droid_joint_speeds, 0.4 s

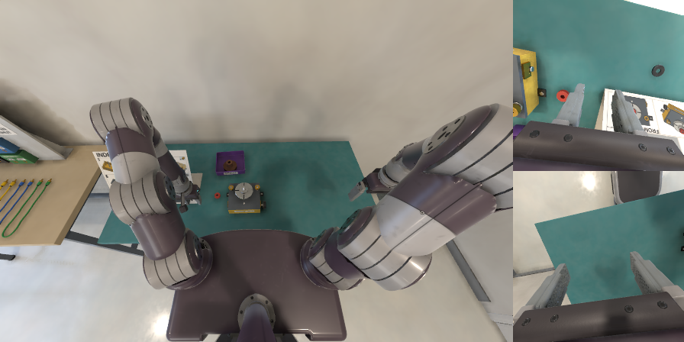R joints 45 -1 23 118 1 39 -45, 267 -392 305, 0 0 -100, 0 100 0, 94. L joints 21 42 10 129 -7 -1 -12, 326 291 120, 0 0 -100, -3 100 0, 44. Torso joints 862. Base. Head 0 57. Camera 12 0 865, 54 0 -84, 0 -100 0

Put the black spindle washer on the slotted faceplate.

[0.00, 0.00, 0.00, 0.00, 0.00, 0.00, 0.00, 0.00, 0.69, 0.34, -0.07, -0.26, -0.39, -0.01, -0.29, 0.54, 0.000, 0.000, 0.000, 0.000, 0.00, 0.00]
